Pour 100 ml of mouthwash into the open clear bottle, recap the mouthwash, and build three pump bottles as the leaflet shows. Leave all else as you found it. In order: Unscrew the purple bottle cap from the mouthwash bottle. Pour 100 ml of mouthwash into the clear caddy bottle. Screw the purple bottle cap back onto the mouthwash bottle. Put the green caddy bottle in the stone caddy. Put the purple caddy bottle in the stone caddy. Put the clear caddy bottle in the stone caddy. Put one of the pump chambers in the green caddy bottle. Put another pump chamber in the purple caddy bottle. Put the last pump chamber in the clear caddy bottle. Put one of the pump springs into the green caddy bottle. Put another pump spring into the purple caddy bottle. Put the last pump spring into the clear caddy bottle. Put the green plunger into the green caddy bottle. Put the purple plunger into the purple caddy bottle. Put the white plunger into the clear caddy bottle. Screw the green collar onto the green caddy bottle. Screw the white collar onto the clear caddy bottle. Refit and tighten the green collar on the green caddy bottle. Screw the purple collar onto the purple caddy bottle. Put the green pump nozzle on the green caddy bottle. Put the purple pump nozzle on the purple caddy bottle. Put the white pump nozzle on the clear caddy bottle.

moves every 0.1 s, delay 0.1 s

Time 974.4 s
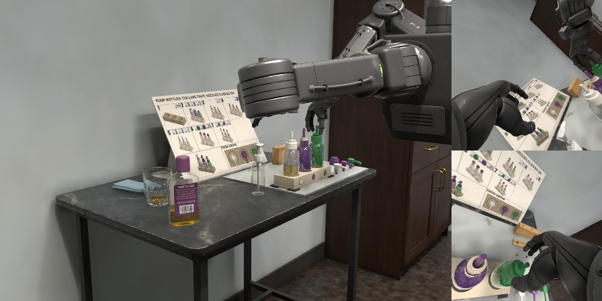C512 R570558616500600499468501595050t513508605i520571605m505570605r492534556l482533550e628472633 L520542570492577564509564424025t506479604i517421605m505463553r491464547l482465542e519513451

hold
hold
hold
hold
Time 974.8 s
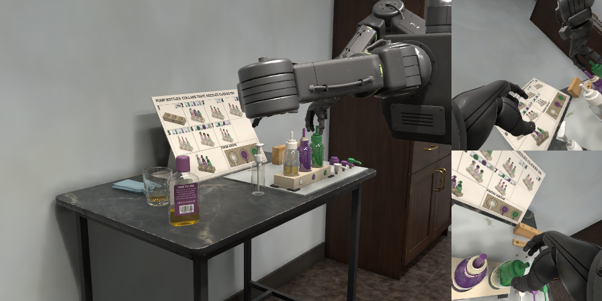C512 R570558616500600499468501595050t513508605i520571605m505570605r492534556l482533550e628472633 L520542570492577564509564424025t506479604i517421605m505463553r491464547l482465542e519513451

hold
hold
hold
hold
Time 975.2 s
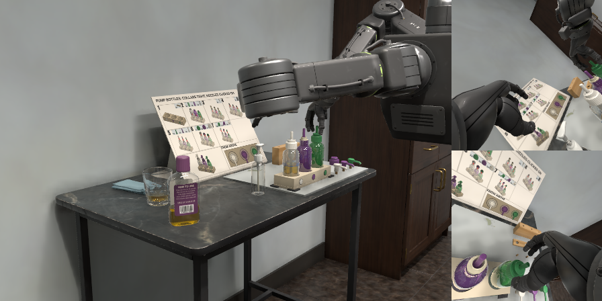C512 R570558616500600499468501595050t513508605i520571605m505570605r492534556l482533550e628472633 L520542570492577564509564424025t506479604i517421605m505463553r491464547l482465542e519513451

hold
hold
hold
hold
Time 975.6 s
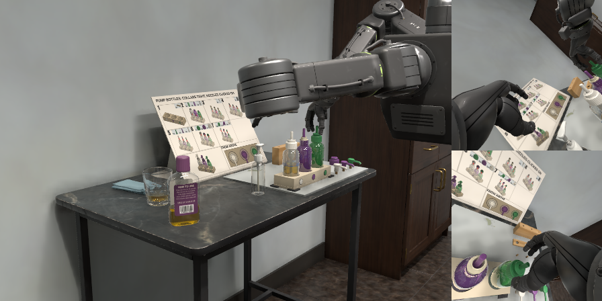C512 R570558616500600499468501595050t513508605i520571605m505570605r492534556l482533550e628472633 L520542570492577564509564424025t506479604i517421605m505463553r491464547l482465542e519513451

hold
hold
hold
hold
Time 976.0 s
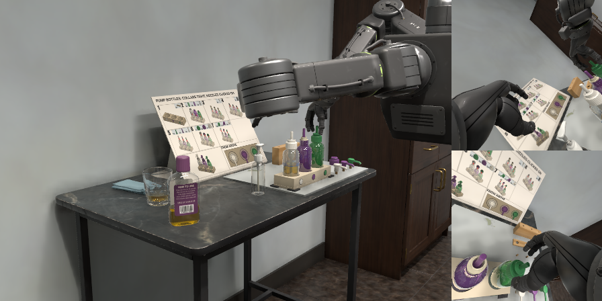C512 R570558616500600499468501595050t513508605i520571605m505570605r492534556l482533550e628472633 L520542570492577564509564424025t506479604i517421605m505463553r491464547l482465542e519513451

hold
hold
hold
hold
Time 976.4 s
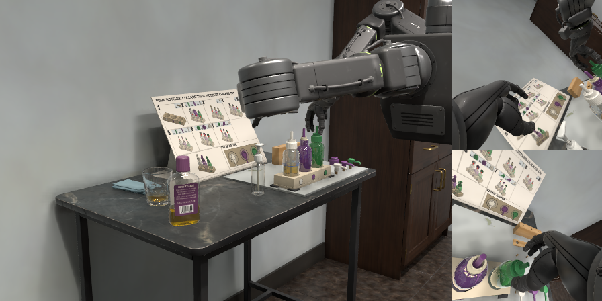C512 R570558616500600499468501595050t513508605i520571605m505570605r492534556l482533550e628472633 L520542570492577564509564424025t506479604i517421605m505463553r491464547l482465542e519513451

hold
hold
hold
hold
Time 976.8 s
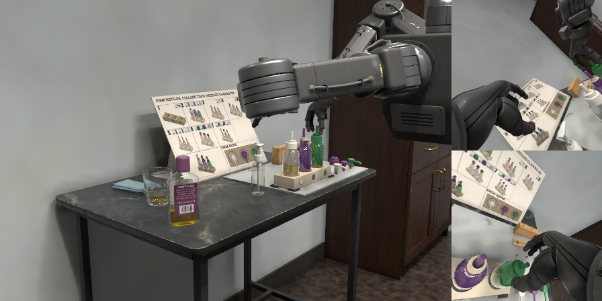C512 R570558616500600499468501595050t513508605i520571605m505570605r492534556l482533550e628472633 L520542570492577564509564424025t506479604i517421605m505463553r491464547l482465542e519513451

hold
hold
hold
hold
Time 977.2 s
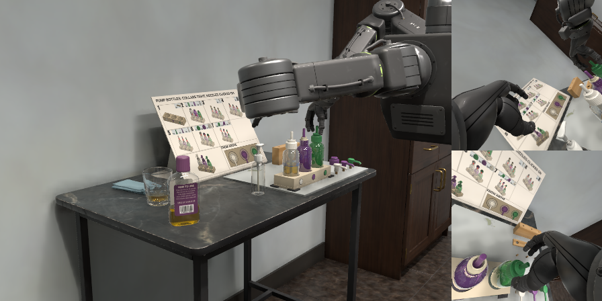C512 R570558616500600499468501595050t513508605i520571605m505570605r492534556l482533550e628472633 L520542570492577564509564424025t506479604i517421605m505463553r491464547l482465542e519513451

hold
hold
hold
hold
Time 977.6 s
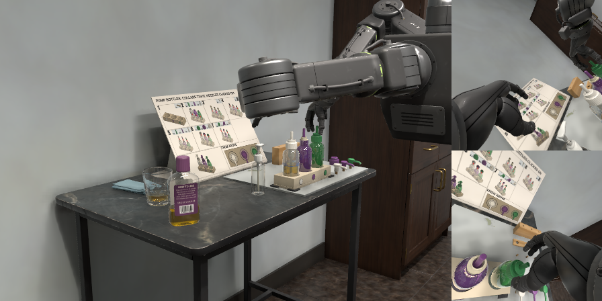C512 R570558616500600499468501595050t513508605i520571605m505570605r492534556l482533550e628472633 L520542570492577564509564424025t506479604i517421605m505463553r491464547l482465542e519513451

hold
hold
hold
R501503496502500500500i500499500e491498496
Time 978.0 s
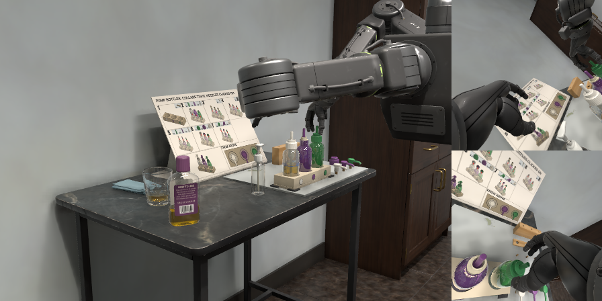C512 R570558616500600499468501595050t513508605i520571605m505570605r492534556l482533550e628472633 L520542570492577564509564424025t506479604i517421605m505463553r491464547l482465542e519513451

R501507492503499500500t500511499i499494500m500495500r500500499l500500499e484496492
R501512492t500502500i500498500m500498500r499500500l500499500e480495489
R501515494t501514498i499492500m500493499r500500499l500500499e483499492
R501512498t500496500i500502500m500501500r500500501l500500501
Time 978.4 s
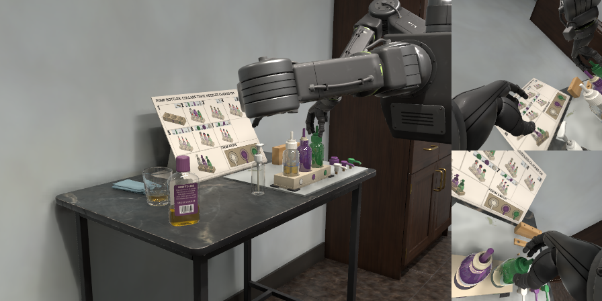C512 R570561614500600501467499594040t513514604i520567605m505567605r492533555l482533550e623470630 L520542570492577564509564424025t506479604i517421605m505463553r491464547l482465542e519513451

Ri500502500
hold
R502500500
hold
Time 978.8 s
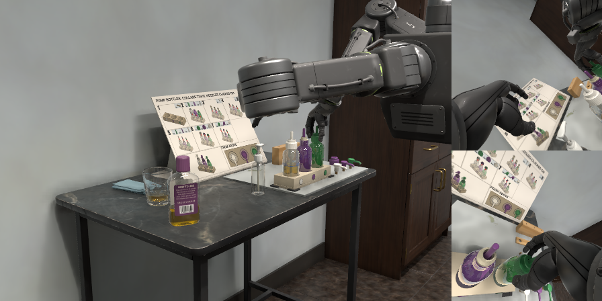C512 R570563614500600501467499594045t513511604i520568605m505568605r492533556l482533551e622471629 L520542570492577564509564424025t506479604i517421605m505463553r491464547l482465542e519513451

hold
hold
hold
hold
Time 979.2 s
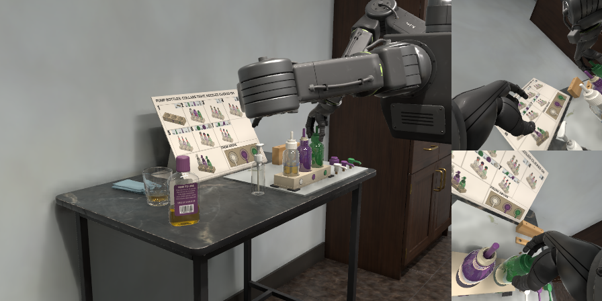C512 R571563614500600501467499594045t513510604i520568605m505568605r492533556l482533551e622471629 L520542570492577564509564424025t506479604i517421605m505463553r491464547l482465542e519513451

hold
hold
hold
hold
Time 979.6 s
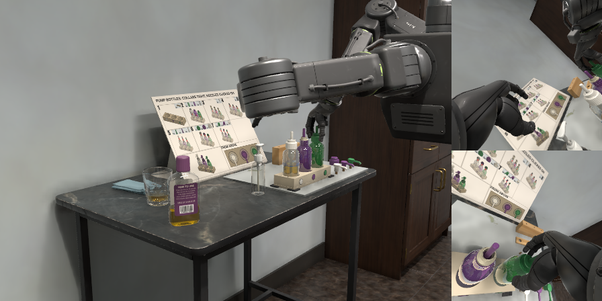C512 R571563614500600501467499594045t513510604i520568605m505568605r492533556l482533551e622471629 L520542570492577564509564424025t506479604i517421605m505463553r491464547l482465542e519513451

hold
hold
hold
hold
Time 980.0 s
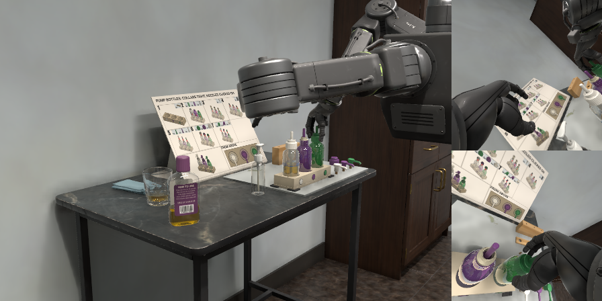C512 R571563614500600501467499594045t513510604i520568605m505568605r492533556l482533551e622471629 L520542570492577564509564424025t506479604i517421605m505463553r491464547l482465542e519513451

hold
hold
hold
hold
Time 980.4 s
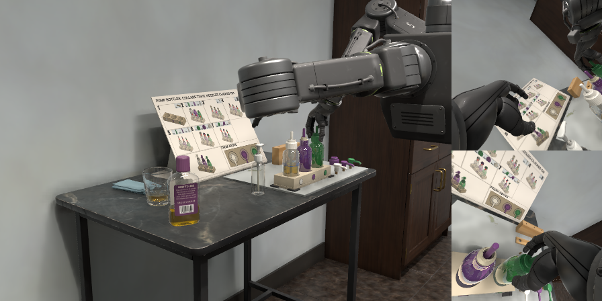C512 R571563614500600501467499594045t513510604i520568605m505568605r492533556l482533551e622471629 L520542570492577564509564424025t506479604i517421605m505463553r491464547l482465542e519513451

hold
hold
hold
hold
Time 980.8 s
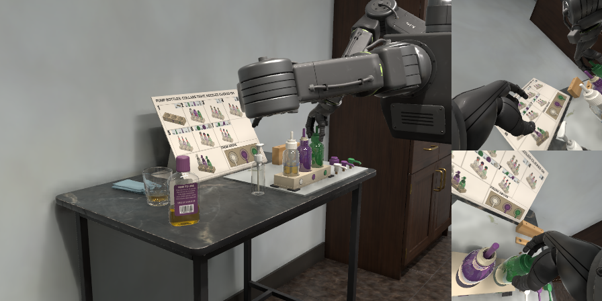C512 R571563614500600501467499594045t513510604i520568605m505568605r492533556l482533551e622471629 L520542570492577564509564424025t506479604i517421605m505463553r491464547l482465542e519513451

hold
R502499502t500502500i500498500m500499500
R502498504499500500500t500508500i500493500m500493500
Rt500512500i500488500m500488500
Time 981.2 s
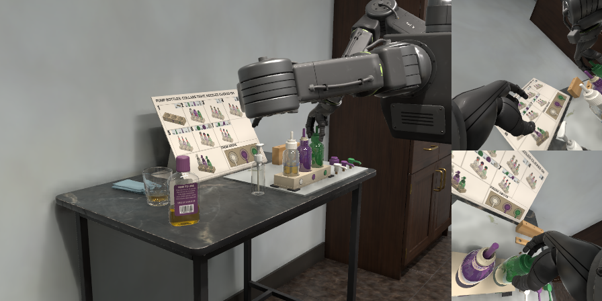C512 R571563615500600501467499594041t513512604i520566605m505566605r492533556l482533551e623471630 L520542570492577564509564424025t506479604i517421605m505463553r491464547l482465542e519513451

R502498502t500506500i500497500m500498500r500500499l500500499
Rt502523494i499489498m500490497r500500498l500500498
Rt505540481i498481494m499482492r500500497
R501501500t507547470i497473489m499474487l501500498
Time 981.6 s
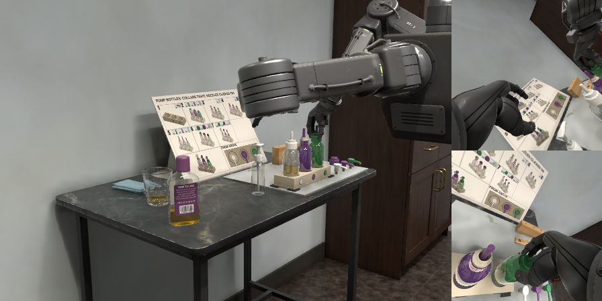C512 R571562615500600500467500594026t513522604i520560605m505561605r492533554l482533549e624471630 L520542570492577564509564424025t506479604i517421605m505463553r491464547l482465542e519513451

R501503500t505540477i497477491m499477489r500500497l501500498
R501505500t503534483i499478492m501478491
R502507500500502500500t501529485i502483495m502482493r500500498l501500498
R503508500500513500500t498511495i501492498m501489497r500500498l500500498e487504496
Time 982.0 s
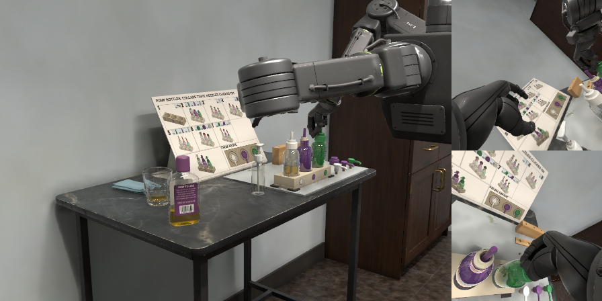C512 R570563615500600501467499595000t517546595i518549602m505546599r492533551l483533547e623471630 L520542570492577564509564424025t506479604i517421605m505463553r491464547l482465542e519513451

R503505499499526500500t499500501i500495499m500500502r500500498e476495483
R503503498499542500500t498492505i500497500m501504504r500500498l500500498e465489471
R502503498500554500500t497485507i500501501m501507504r500500498e463494472
R502502499500562500500t496483508i501501501m501505504r500501498l500501498e463498471
